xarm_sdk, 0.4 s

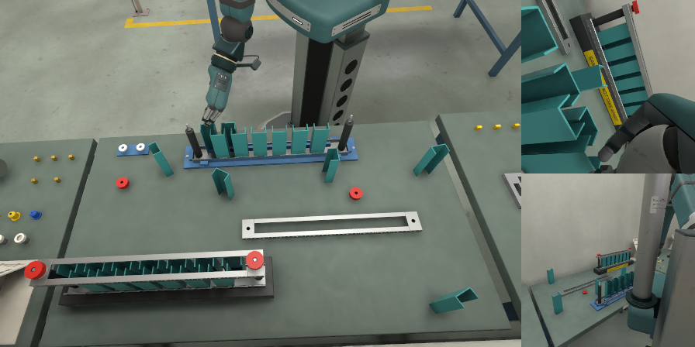R 510 178 151, 44 -24 -87, 59 80 8, 4, tips 15 33 125, 15 62 125, 6 43 73. Base. Camera 676 716 773, -26 -43 -86, -82 57 -4
arm.set_servo_cartesian([510.2, 177.7, 151.4, 174.6, 29.6, 141.2])
arm.set_gripper_position(38)
arm.move_thumb(15.2, 32.9, 124.8)
arm.move_index(15.4, 61.6, 125.3)
arm.move_middle(6.0, 42.8, 72.9)
base.move(0.0, 0.0, 0.0)

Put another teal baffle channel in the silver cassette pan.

arm.set_servo_cartesian([511.0, 178.1, 217.8, 174.6, 29.5, 141.2])
arm.set_gripper_position(39)
arm.move_thumb(15.2, 32.7, 124.8)
arm.move_index(15.4, 60.7, 125.3)
arm.move_middle(6.1, 44.0, 74.1)
